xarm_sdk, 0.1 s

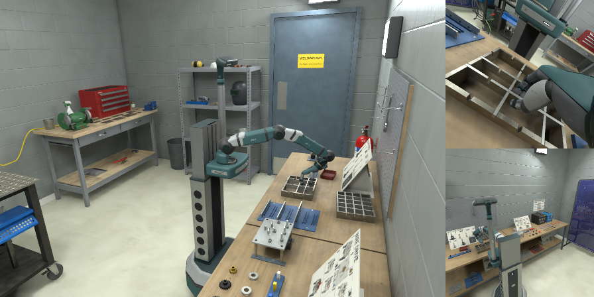R 548 176 37, 0 -25 -97, -100 -9 2, 12, tips 16 33 124, 21 61 125, 4 60 125. Base. Camera 895 -1627 900, -44 84 -32, 89 46 -3
arm.set_servo_cartesian([547.9, 175.7, 37.1, 178.9, -14.4, -84.8])
arm.set_gripper_position(107)
arm.move_thumb(15.5, 33.4, 124.1)
arm.move_index(21.1, 60.5, 124.7)
arm.move_middle(4.2, 60.4, 124.8)
base.move(0.0, 0.0, 0.0)

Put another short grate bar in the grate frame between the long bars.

arm.set_servo_cartesian([548.3, 175.7, 59.6, 179.8, -14.9, -85.8])
arm.set_gripper_position(113)
arm.move_thumb(15.7, 33.5, 124.1)
arm.move_index(21.1, 61.1, 125.6)
arm.move_middle(3.7, 60.9, 124.8)
